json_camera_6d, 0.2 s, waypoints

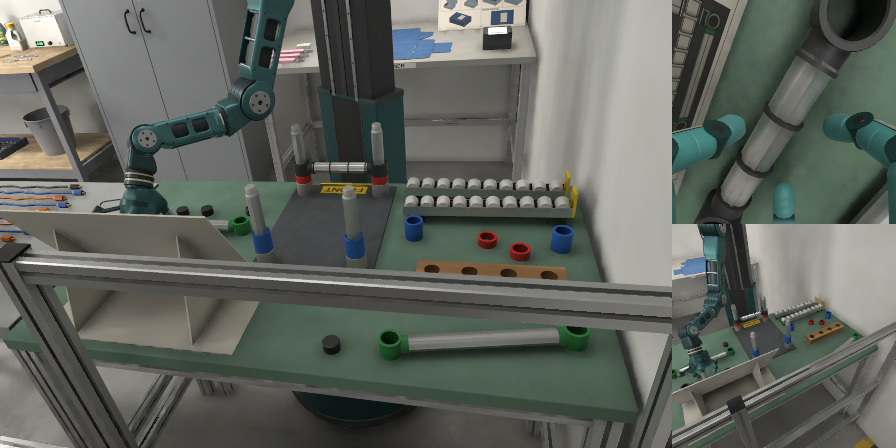R -404 54 1171, 12 83 54, 29 -55 78, 66, tips 0 -41 152, 36 21 152, -36 21 153. Base. Camera 664, -11 -83 -54
{"arm": {"position": [-0.404, 0.054, 1.171], "rotation": [-0.951, -0.064, 0.302, 0.286, -0.551, 0.784], "gripper": 0.066, "thumb": [0.000, -0.041, 0.152], "index": [0.036, 0.021, 0.152], "middle": [-0.036, 0.021, 0.153]}, "base": [0.000, 0.000, 0.000]}

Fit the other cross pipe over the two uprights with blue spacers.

{"arm": {"position": [-0.403, 0.058, 1.173], "rotation": [-0.952, -0.066, 0.300, 0.286, -0.548, 0.786], "gripper": 0.066, "thumb": [0.000, -0.041, 0.152], "index": [0.036, 0.021, 0.152], "middle": [-0.036, 0.021, 0.153]}, "base": [0.000, 0.000, 0.000]}
